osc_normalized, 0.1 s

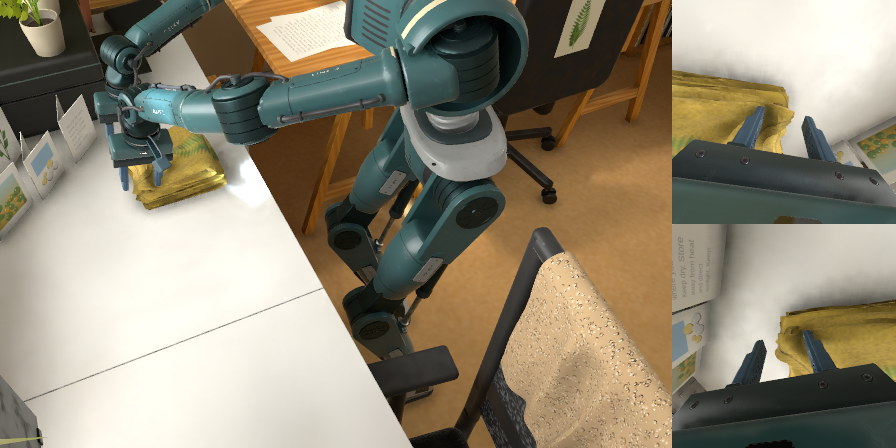R 605 -161 71, 18 10 -98, -95 -25 -20, 52. L 573 -44 68, 22 -8 -97, 95 25 19, 53. Base. Camera 350 887 931, -13 -65 -75, -98 18 1

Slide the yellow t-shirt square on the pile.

[0.012, 0.002, -0.001, 0.000, 0.000, 0.000, 0.05, 0.013, 0.004, -0.001, 0.000, 0.000, 0.000, 0.04, 0.000, 0.000, 0.000]
